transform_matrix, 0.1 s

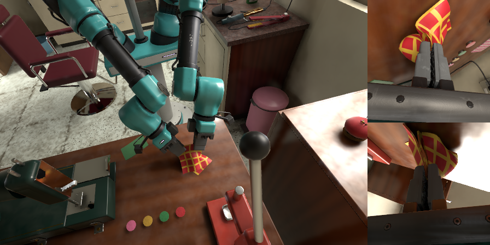R 797 -16 66, 41 47 -78, -90 8 -43, 4. L 805 52 61, 38 -35 -85, 90 -7 43, 3. Camera 1113 -47 599, -62 12 -78, 32 94 -11
right matrix: 0.137 -0.900 0.414 0.797 -0.880 0.082 0.469 -0.016 -0.456 -0.429 -0.780 0.066; gripper: 0.004
left matrix: 0.216 0.899 0.382 0.805 0.932 -0.073 -0.355 0.052 -0.291 0.432 -0.853 0.061; gripper: 0.003

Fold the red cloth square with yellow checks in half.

right matrix: 0.108 -0.911 0.398 0.796 -0.895 0.085 0.437 -0.018 -0.432 -0.403 -0.807 0.074; gripper: 0.000
left matrix: 0.223 0.910 0.349 0.805 0.919 -0.076 -0.387 0.050 -0.326 0.407 -0.853 0.066; gripper: 0.000
